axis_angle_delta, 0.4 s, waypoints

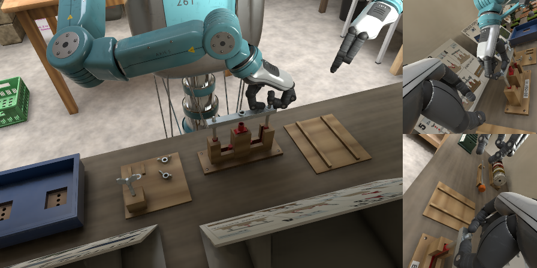R 428 75 137, 0 1 -100, 27 96 1, 8, tips 18 30 106, 18 61 108, 6 45 64. L 402 235 207, 1 -37 -93, -66 69 -29, 11, tips 15 -29 124, 15 -65 125, 6 -44 74. Base. Camera 856 -161 565, -68 12 -72, 24 97 -6

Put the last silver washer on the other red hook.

right position: 0.0 0.0 0.6; rotation: -0.99 0.08 -0.09 0.4; gripper: 1.3; thumb: -0.1 -0.3 0.0; index: -0.1 0.4 0.0; middle: 0.0 -0.1 0.5
left position: 0.0 0.0 0.1; gripper: 1.1; thumb: 0.0 0.0 0.0; index: 0.0 0.0 0.0; middle: 0.0 0.0 0.0
base: 0.1 0.1 0.0
